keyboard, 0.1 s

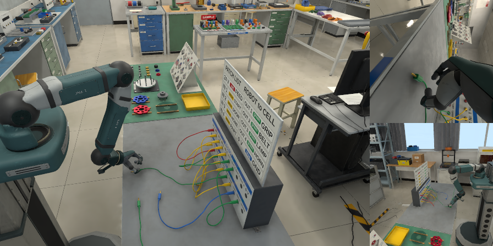R -204 860 820, 66 74 -9, 13 0 99, 15, tips 17 26 107, 17 68 108, 6 43 74. Base. Camera 889, 1 58 81, 100 -1 0

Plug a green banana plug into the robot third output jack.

> a2 f8
